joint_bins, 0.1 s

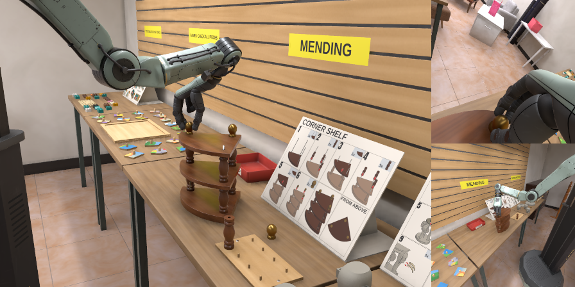R joints 46 33 68 37 -113 -104, 520 -306 249, 0 1 -100, 37 93 1, 20, tips 20 35 148, 31 75 150, 7 74 150, -13 51 67. Torso joints 821. Base. Camera -750 -599 576, 95 16 -29, 16 -99 0

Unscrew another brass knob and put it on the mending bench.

128 128 128 128 128 128 45 128 128 128 128 128 128 128 128 128 128 128 128 128 128 128 128
